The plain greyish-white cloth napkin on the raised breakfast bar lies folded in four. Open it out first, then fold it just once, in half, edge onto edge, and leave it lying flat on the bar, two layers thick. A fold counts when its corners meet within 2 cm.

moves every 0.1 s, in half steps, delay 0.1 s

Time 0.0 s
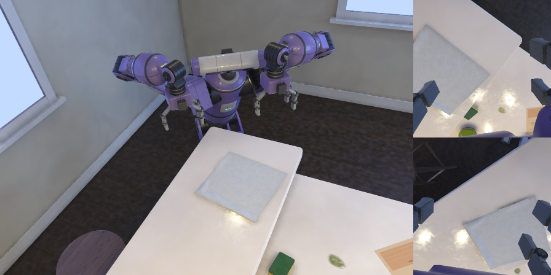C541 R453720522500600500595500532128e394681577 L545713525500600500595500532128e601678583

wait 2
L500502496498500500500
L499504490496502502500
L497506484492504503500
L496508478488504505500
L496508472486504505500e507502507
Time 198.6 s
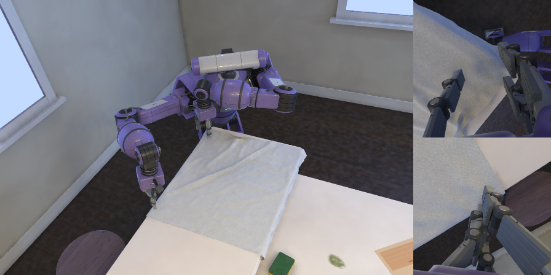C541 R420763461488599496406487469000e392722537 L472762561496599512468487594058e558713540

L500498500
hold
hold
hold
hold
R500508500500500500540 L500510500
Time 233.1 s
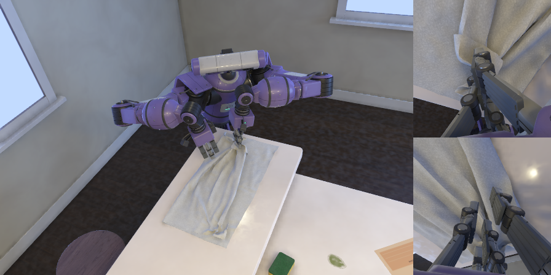C541 R478758516523597507469501595013e389716543 L509763537487599497404486477000e599711557

R504510524502498496500
R503506512
R500502504
hold
hold
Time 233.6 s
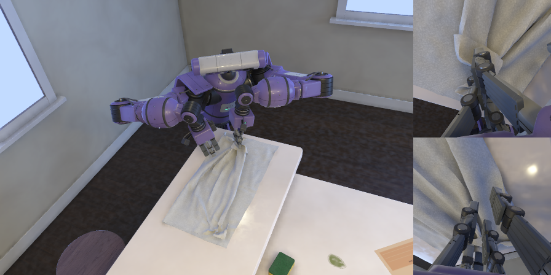C541 R479760521525597508468500595013e386716546 L509763537487599497404486477000e599711557

R505506508502500496487 L502504498500498498500
R511512519503500492500 L504508498502498494500
R512518527503500490500 L506512498503498490500
R514520531505500488500 L506514496503498488500
R512520527505500490500 L508516497503498488500
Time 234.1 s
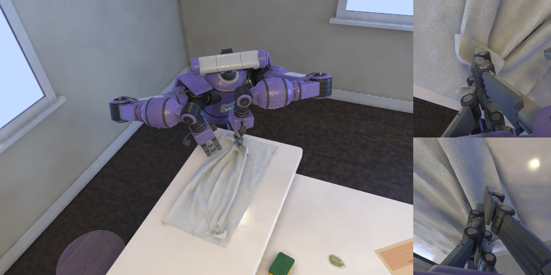C541 R481763525530595510468500595000e385715549 L510765536492600498403492475000e597711556

R510520521503500492500 L508516497503498488500
R507518515502500494500 L508516497503498488500
R503516510 L506514496503498490500
R502514504500500498500 L504510496501498492500
R502512502 L504508498501498492500
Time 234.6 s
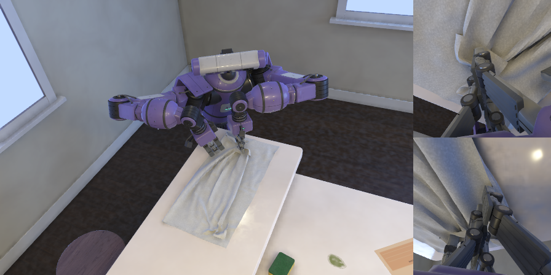C541 R483768530535593512468500595000e383715552 L512769535502600501404502474000e593710553

L504506500
R500506500 L502504500500500498500
hold
hold
hold
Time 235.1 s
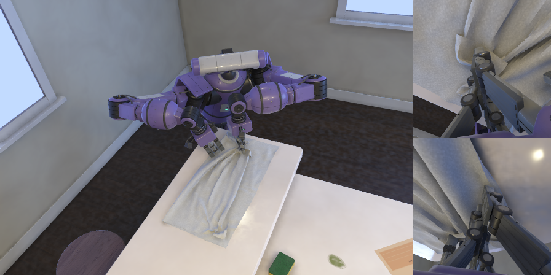C541 R483769530535593512468500595000e383715552 L512770535505600501404505473000e592710552

hold
L500500498
L504498498502500500513
L510496501
L512496501500500500500
L510498499
L510500495
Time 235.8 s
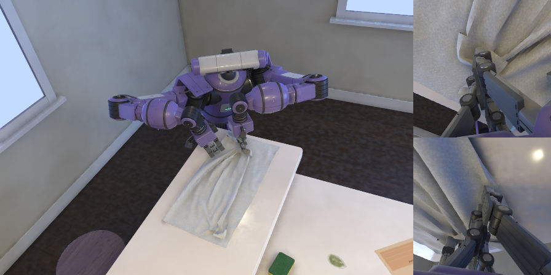C541 R483769530535593512468500595000e383715552 L514770535505600502404505473000e593710553

L515502493
L521502490
L525502490
L525500488
L525500488
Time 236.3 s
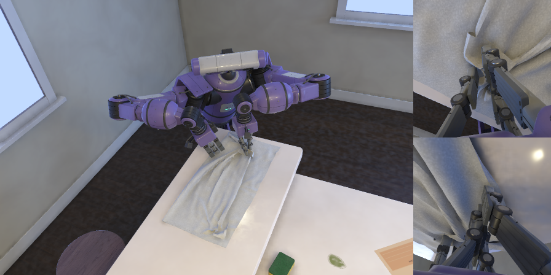C541 R483769530535593512468500595000e383715552 L519770534505600501404505473013e597711555

L525500488
L525500488
L525502488
L525502488
L525502488
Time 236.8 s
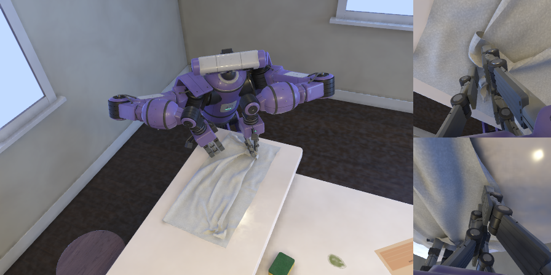C541 R483769530535593512468500595000e383715552 L525770530505600501404505473013e602712558

L523500490
L517500493
hold
hold
hold
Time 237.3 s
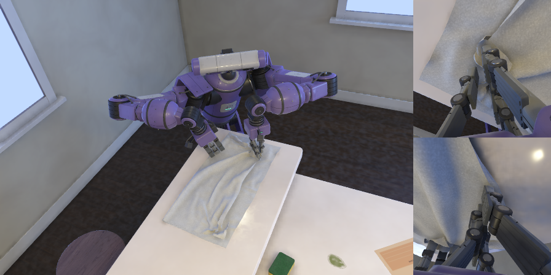C541 R483769530535593512468500595000e383715552 L530770528505600501404505473013e605713560

hold
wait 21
L502488498500500500513
L502474500
L494466498
L484468495
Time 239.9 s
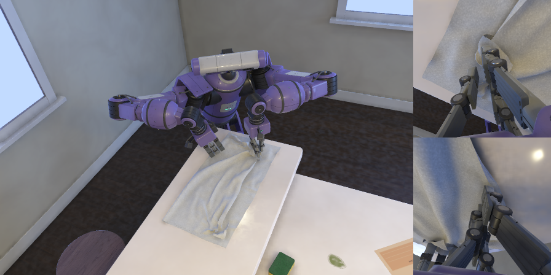C541 R483769530535593512468500595000e383715552 L530767529505600501404505473013e605712561

L471474490
L461482485
L457492483
L459498485
L471500490
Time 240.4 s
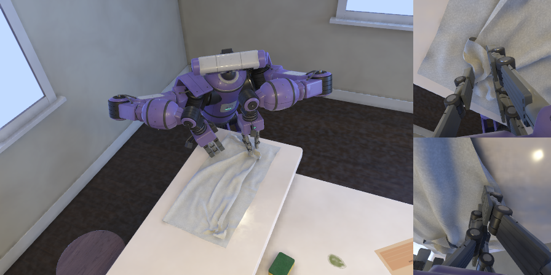C541 R483769530535593512468500595000e383715552 L522761526505600502404505473026e597709556

L481502492
L490502495
hold
hold
hold
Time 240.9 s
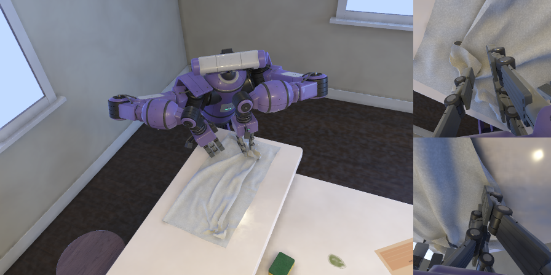C541 R483769530535593512468500595000e383715552 L517761524505600501404505473026e592708553

hold
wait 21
L504500498498508494538
L506500498495516490500e492484501
L508500499491520485500
L510500497491524483500
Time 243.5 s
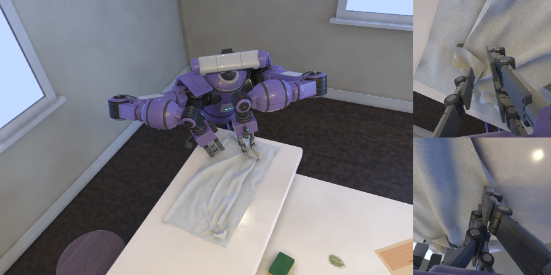C541 R483769530535593512468500595000e383715552 L518761524510599498402510480027e592707553

L512502497491526483500
L512504497491524483500
L512508499493518485500
L514514501495512492500
L516518501498506496500
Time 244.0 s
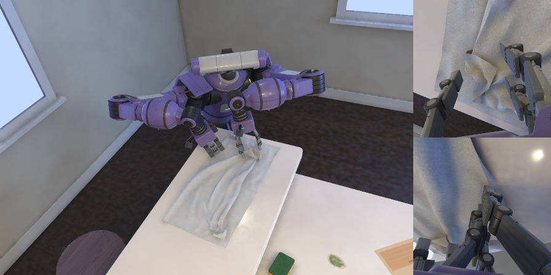C541 R483769530535593512468500595000e383715552 L522762524523596487403523499064e589704553

L516520501500502498500
L516518499
L520512500
L524506498
L524504498
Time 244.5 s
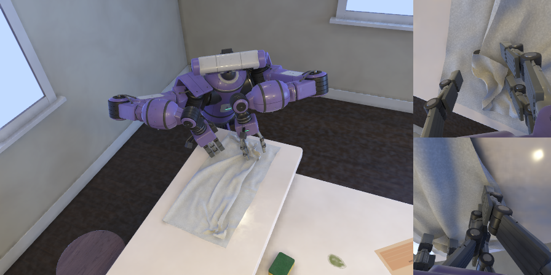C541 R483769530535593512468500595000e383715552 L527766524524596486403524501064e593707554

L524502498
L524500498
L526500498
L526500498
L526502498
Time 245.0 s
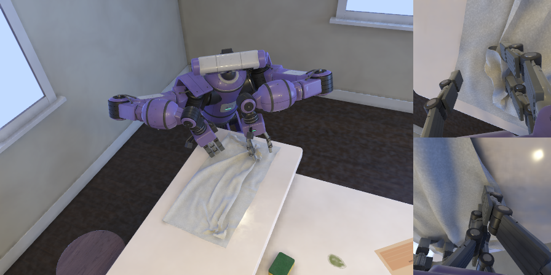C541 R483769530535593512468500595000e383715552 L534767523524596486403524501064e600708559

L526502498
L524500498
L520500498
L516500499
L510500499
